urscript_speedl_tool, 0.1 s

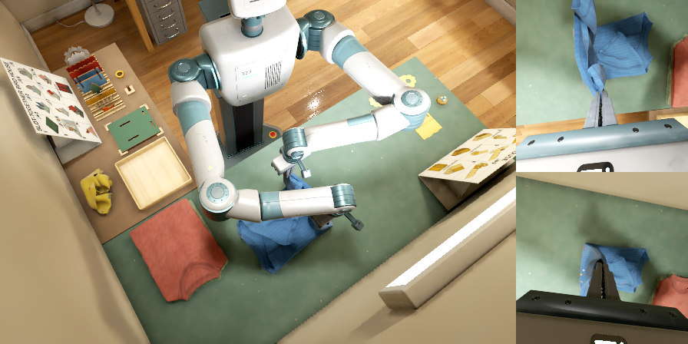R 238 1182 272, 0 100 0, -82 0 -57, 3. L 117 1185 445, 0 100 0, -82 0 -57, 3. Base. Camera 1452, 1 94 35, 100 -1 0

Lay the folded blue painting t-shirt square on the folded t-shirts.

speedl(in_tool([-0.006, 0.019, 0.020, 0.00, 0.00, 0.00]), a=5) # right
rq_move(250) # right
speedl(in_tool([-0.006, 0.020, 0.020, 0.00, 0.00, 0.00]), a=5) # left
rq_move(250) # left
set_base([0.000, 0.000, 0.00])
